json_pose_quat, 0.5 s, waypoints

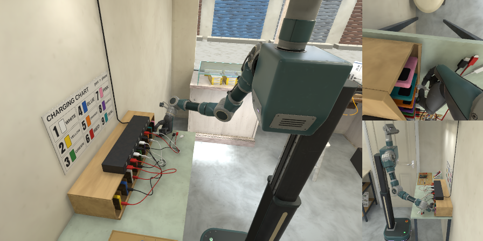R 521 -308 48, 53 84 -12, -19 -3 -98, 2, tips 18 34 107, 19 57 108, 7 45 63, -10 43 56, -22 42 51. Base. Camera 286 590 731, 8 -84 -54, -99 -12 3
{"arm": {"position": [0.521, -0.308, 0.048], "rotation": [0.647, -0.704, 0.260, -0.139], "gripper": 0.002, "thumb": [0.018, 0.034, 0.107], "index": [0.019, 0.057, 0.108], "middle": [0.007, 0.045, 0.063], "ring": [-0.010, 0.043, 0.056], "little": [-0.022, 0.042, 0.051]}, "base": [0.000, 0.000, 0.000]}

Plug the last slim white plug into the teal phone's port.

{"arm": {"position": [0.526, -0.309, 0.048], "rotation": [0.645, -0.706, 0.260, -0.132], "gripper": 0.000, "thumb": [0.018, 0.038, 0.105], "index": [0.019, 0.053, 0.105], "ring": [-0.010, 0.043, 0.057], "little": [-0.022, 0.041, 0.052]}}
